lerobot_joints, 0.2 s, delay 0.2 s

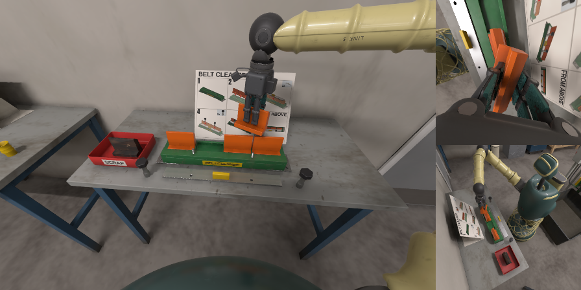R joints 139 47 60 117 122 84 10, 598 -178 993, 0 0 -100, 77 -63 0, 25. Torso joints 430. Camera 134 -9 1286, 74 -7 -67, -10 -99 0
{"j1.pos": 139.0, "j2.pos": 46.6, "j3.pos": 60.5, "j4.pos": 117.1, "j5.pos": 122.4, "j6.pos": 84.5, "j7.pos": 9.5, "grip.pos": 22, "t1.pos": 430.2}

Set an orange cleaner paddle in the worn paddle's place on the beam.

{"j1.pos": 135.1, "j2.pos": 41.1, "j3.pos": 65.2, "j4.pos": 115.4, "j5.pos": 122.8, "j6.pos": 83.5, "j7.pos": -2.6, "grip.pos": 0, "t1.pos": 429.3}
